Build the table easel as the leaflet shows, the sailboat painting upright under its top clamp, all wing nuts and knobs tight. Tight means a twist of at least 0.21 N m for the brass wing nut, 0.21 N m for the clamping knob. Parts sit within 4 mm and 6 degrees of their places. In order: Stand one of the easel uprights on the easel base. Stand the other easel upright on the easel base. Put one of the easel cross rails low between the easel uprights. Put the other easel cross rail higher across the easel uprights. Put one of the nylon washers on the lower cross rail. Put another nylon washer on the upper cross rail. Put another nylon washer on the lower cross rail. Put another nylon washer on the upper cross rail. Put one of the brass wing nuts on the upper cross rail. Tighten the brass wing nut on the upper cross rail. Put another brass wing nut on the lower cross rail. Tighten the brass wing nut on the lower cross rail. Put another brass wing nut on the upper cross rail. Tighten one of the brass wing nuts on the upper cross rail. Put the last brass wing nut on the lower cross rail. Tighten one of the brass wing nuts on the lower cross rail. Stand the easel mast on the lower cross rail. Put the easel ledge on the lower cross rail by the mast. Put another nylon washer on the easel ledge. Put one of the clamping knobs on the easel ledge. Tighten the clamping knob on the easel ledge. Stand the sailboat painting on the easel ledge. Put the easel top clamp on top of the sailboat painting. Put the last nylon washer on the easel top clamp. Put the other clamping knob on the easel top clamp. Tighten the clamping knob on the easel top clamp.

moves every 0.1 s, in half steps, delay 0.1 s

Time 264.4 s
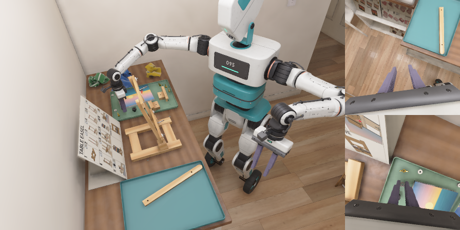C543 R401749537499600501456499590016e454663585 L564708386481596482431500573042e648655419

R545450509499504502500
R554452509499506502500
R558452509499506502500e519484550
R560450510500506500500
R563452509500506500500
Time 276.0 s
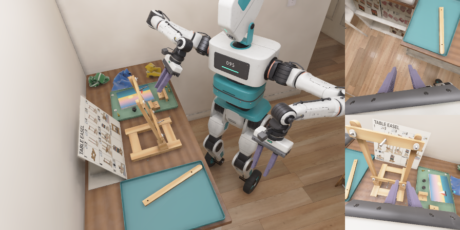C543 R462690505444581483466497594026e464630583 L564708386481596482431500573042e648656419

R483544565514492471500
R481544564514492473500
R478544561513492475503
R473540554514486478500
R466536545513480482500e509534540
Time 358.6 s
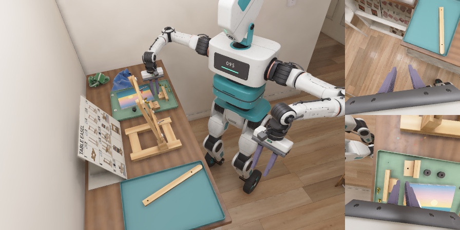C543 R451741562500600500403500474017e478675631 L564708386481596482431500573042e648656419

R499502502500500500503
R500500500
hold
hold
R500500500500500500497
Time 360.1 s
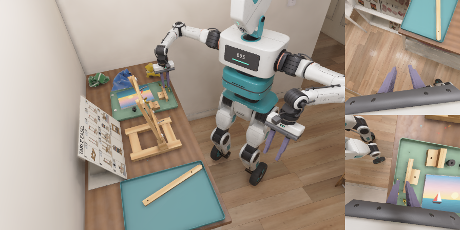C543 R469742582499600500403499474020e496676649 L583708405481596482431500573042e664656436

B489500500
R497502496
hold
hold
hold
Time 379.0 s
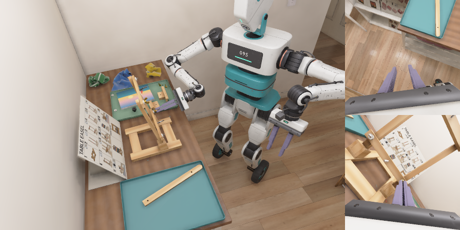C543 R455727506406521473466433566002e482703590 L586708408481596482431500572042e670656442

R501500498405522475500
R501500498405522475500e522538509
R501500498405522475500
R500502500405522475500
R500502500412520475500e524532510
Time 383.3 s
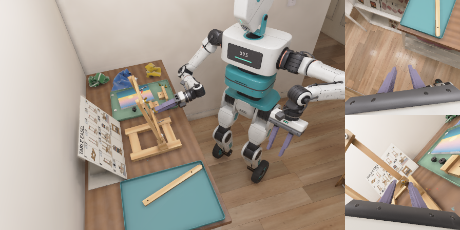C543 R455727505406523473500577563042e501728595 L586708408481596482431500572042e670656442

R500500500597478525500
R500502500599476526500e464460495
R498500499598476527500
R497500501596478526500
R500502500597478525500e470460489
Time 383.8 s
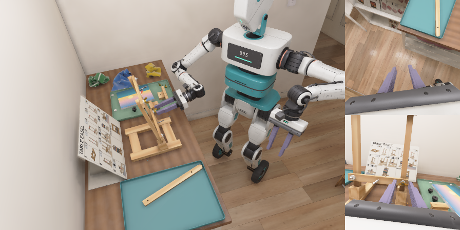C543 R455727505406521473471493596042e491717594 L586708408481596482431500572042e670656442

R502500501597478525500
R502500501596478526500
R500500500598476527500e477458488
R500498500598476527500
R501498498596478526500
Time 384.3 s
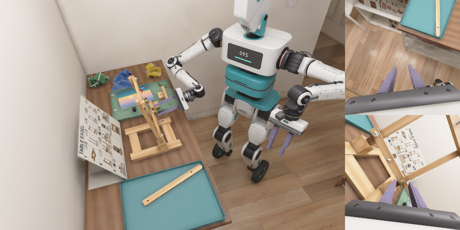C543 R454727506406521473469415543042e484707591 L586708408481596482431500572042e670656442

R501500498597478525500e483458480
R500500500597478525500
R500500500596478526500
R500500500596476526500e488456480
R500500500598476527500
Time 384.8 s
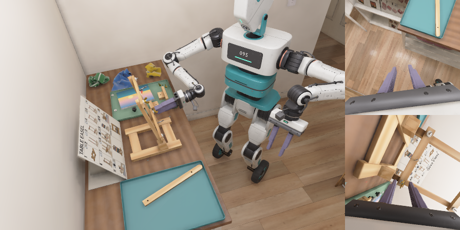C543 R455727505406521472494412453042e480696586 L586708408481596482431500572042e670656442

R500500500598478527500
R502500501596478526500
R500500500597478525500e493450474
R501500498597478525500
R501498498596476526500
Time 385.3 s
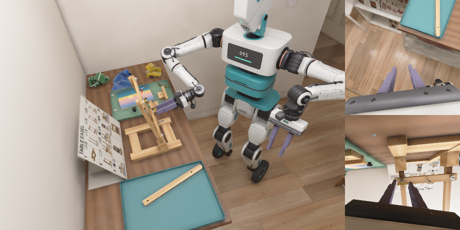C543 R455726505407522472526487404042e477683580 L586708408481596482431500572042e670656442

R502500501596476526500
R499500502598478527500
R500500500599478526500e507446463
R500500500597478525500
R500500500596478526500
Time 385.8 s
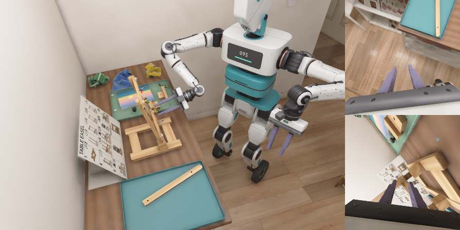C543 R455726505407523472535573442042e478670572 L586708408481596482431500572042e670656442

R500500500596478526500e514458469
R500498500593478525500e510468480
R502500501562486515500
hold
hold
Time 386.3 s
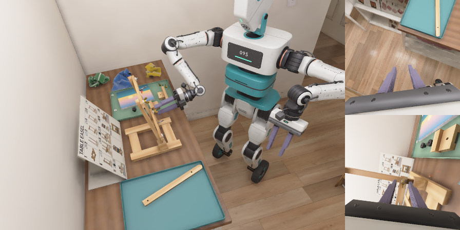C543 R455727505407523473520597512042e481660565 L586708408481596482431500572042e670656442

R500500500500500500496
hold
hold
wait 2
R500500500498500499496
hold
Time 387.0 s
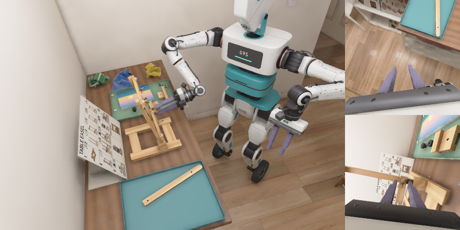C543 R455727505407523473520597512038e481660564 L586708408481596482431500572042e670656442

R500500500500500500496
hold
R500500500500500500496
hold
R500500500500500500496
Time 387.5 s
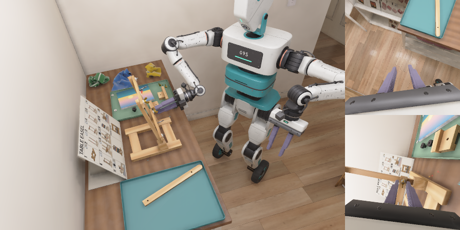C543 R455727505407523473520597512026e481660564 L586708408481596482431500572042e670656442

hold
R500500500500500500496
hold
R500500500500500500496
hold
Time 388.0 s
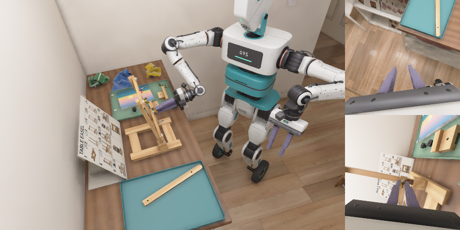C543 R455727505407523473520597512018e481660564 L586708408481596482431500572042e670656442

R500500500500500500496
hold
R500500500500500500497
hold
R500500500500500500497
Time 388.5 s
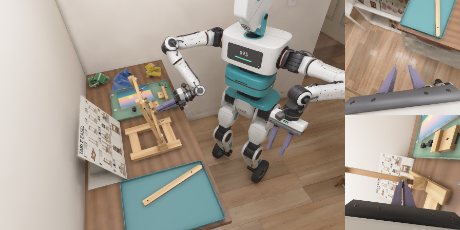C543 R455727505407523473520597512005e481660564 L586708408481596482431500572042e670656442

hold
hold
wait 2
R498498499500500500506
hold
hold
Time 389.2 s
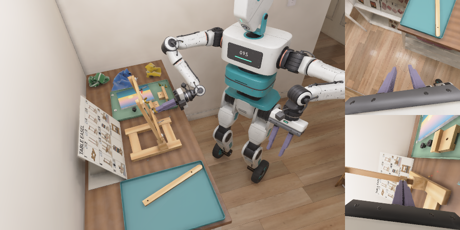C543 R455727505407524473521597512002e481660565 L586708408481596482431500572042e670656442

hold
hold
R500498500458510490500
R500498500419520479500
R498498499404524474500
R498498499404524474500
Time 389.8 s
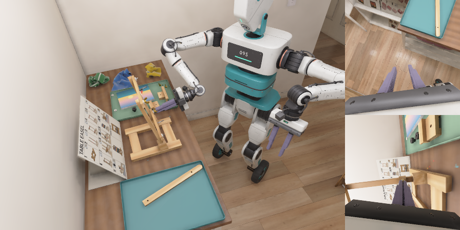C543 R455727505407524473531591472002e479665568 L586708408481596482431500572042e670656442

R498500499403524475500
R498500499401524474500
R498500499401522474500
R498500499404522474500
R498500499404522474500e502544523
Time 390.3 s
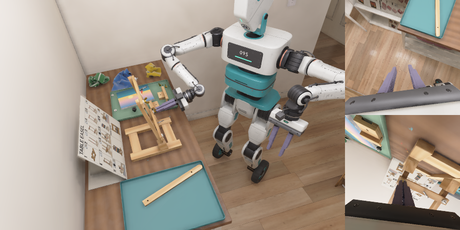C543 R455726505407523472533522408002e477679578 L586708408481596482431500572042e670656442

R499500497401524474500
R499500497402524473500
R498500499404522474500
R499502497403522475500e510540521
R499502497401524474500
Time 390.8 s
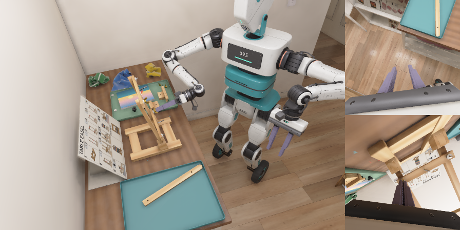C543 R455726506407522472507433426002e478692585 L586708408481596482431500572042e669656442

R497502496402524473500
R497500496404522474500
R500500496404522474500e516538513
R500500496401524474500
R500498496401524474500
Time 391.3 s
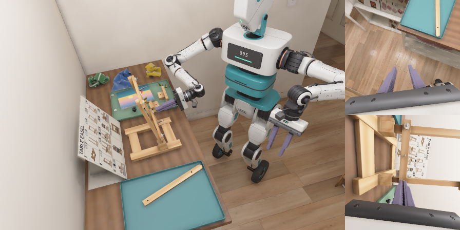C543 R455727506406522473475404509002e482703590 L586708408481596482431500572042e670656442

R500498496402522473500e521538511
R500498496402522473500
R500498496403522475500
R500500496403522475500e526538506
R501498494402522473500
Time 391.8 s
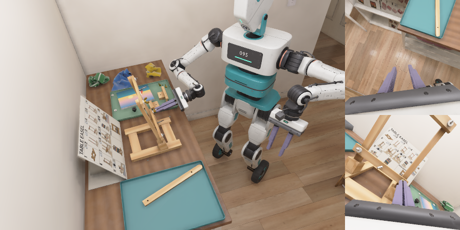C543 R454727506406522474467459585002e488714593 L586708408481596482431500572042e670656442

R500498496402522473500
R500498496401522474500e533536506
R502498496401522474500
R502498496401522474500
R502498496403522475500e538536501
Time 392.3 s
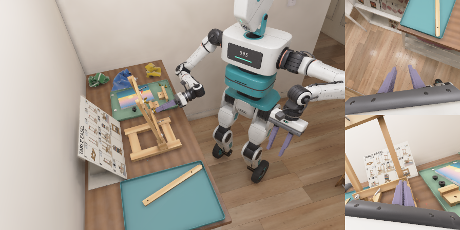C543 R454727505406523474489551585002e497724595 L586708408481596482431500572042e670656442

R501498498403524475500
R501498498401524474500e544534498
R500498500409522476500
R500498500445512485500
R500500500480504495500
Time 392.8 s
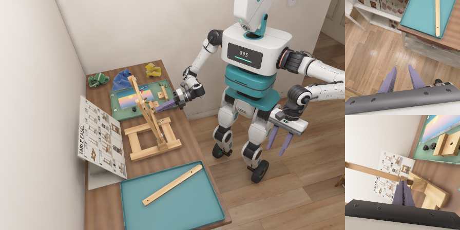C543 R454727505407523473520597516002e509734595 L586708408481596482431500572042e670656442

hold
hold
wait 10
R500500500500500500540
hold
hold
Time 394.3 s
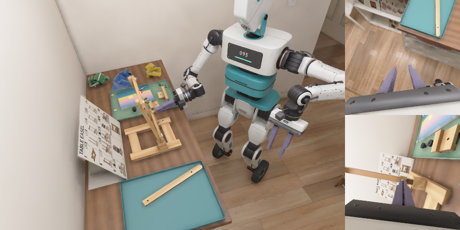C543 R454727505407523473521597512002e510735595 L586708408481596482431500572042e670656442

hold
hold
hold
R500502500518496505500
R500502500557486515500e470480503
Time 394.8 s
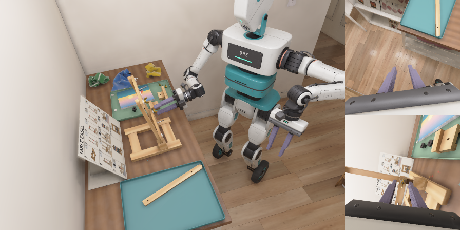C543 R454727505407523473521597512042e510735595 L586708408481596482431500572042e670656442

R500502500587480524500
R497498501596478528500e453462501
R499498502598476527500
R499500502599476526500
R500502500597478525500e460462495
